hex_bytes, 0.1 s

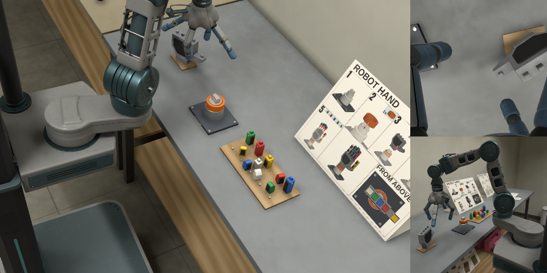R 70 1046 1360, 1 100 0, 49 0 87, 96, tips 0 -57 157, 124 0 138, 0 58 157, -124 0 138. Base. Camera 2044, 6 73 68, 100 -9 0

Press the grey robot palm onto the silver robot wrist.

8DE8A77D880A7F685B88E8008308008008008008007D2800800800800800800800
